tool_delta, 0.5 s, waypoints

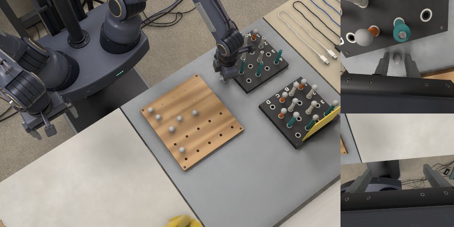R -381 1003 411, 0 100 0, -83 0 -56, 110. L 142 1242 689, 0 100 0, 24 0 -97, 32. Base. Camera 2063, -4 92 40, 100 5 0

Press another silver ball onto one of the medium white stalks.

R500500500500500500500 L499500502500500500468 B500500500
